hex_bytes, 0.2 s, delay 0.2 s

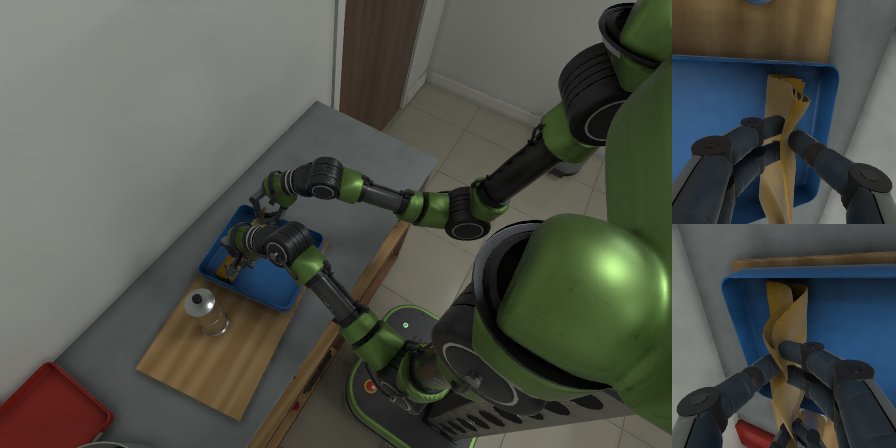R -156 858 544, -45 89 -10, 84 39 -38, 0, tips 0 -11 145, 12 4 147, -12 5 147. L -206 858 426, -35 92 15, -84 -39 39, 0, tips 0 12 145, 12 -7 148, -12 -5 147. Base. Camera 978, 3 85 52, 100 -4 0

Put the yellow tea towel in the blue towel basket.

800801805800800800FFF800800800800800800800800800800800800800800800FFF800800800800800800800800800800800800
